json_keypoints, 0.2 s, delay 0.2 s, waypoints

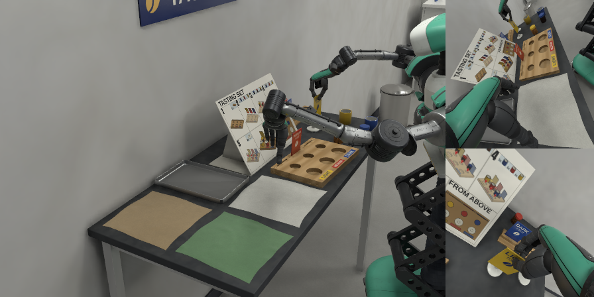R 476 -343 982, 5 -3 -100, 92 -39 6, 0, tips 15 38 124, 23 52 125, 6 51 125, -10 42 56, -22 41 51. L 595 307 1022, 0 0 -100, 0 100 0, 96, tips 15 12 123, 21 -106 124, 4 -106 125, -13 -107 122, -28 -104 102. Base. Camera 523 1688 1676, 16 -89 -42, -99 -17 -3
{"right": {"points": [470.1, -339.7, 1102.1, 467.1, -339.3, 981.7, 485.4, -347.2, 982.9], "thumb": [15.3, 37.8, 123.6], "index": [23.0, 51.6, 125.0], "middle": [5.8, 50.7, 125.1], "ring": [-10.3, 42.1, 56.0], "little": [-21.8, 41.4, 51.0]}, "left": {"points": [594.4, 307.3, 1142.0, 594.5, 364.8, 1021.8, 594.8, 248.8, 1022.2], "thumb": [15.1, 12.0, 123.1], "index": [21.1, -105.7, 124.2], "middle": [4.0, -106.2, 125.3], "ring": [-12.5, -106.9, 121.6], "little": [-28.1, -104.4, 102.2]}, "base": [0.0, 0.0, 0.000]}

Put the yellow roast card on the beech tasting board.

{"right": {"points": [468.9, -256.3, 1101.5, 465.4, -255.4, 981.1, 483.9, -263.0, 982.2], "thumb": [16.4, 49.5, 119.4], "index": [21.8, 46.1, 123.0], "middle": [5.6, 45.3, 122.1], "ring": [-10.0, 41.9, 56.1], "little": [-21.2, 41.0, 51.4]}, "left": {"points": [594.6, 306.5, 1142.0, 594.1, 364.0, 1021.7, 595.7, 248.0, 1022.3]}, "base": [0.0, -0.4, 0.000]}
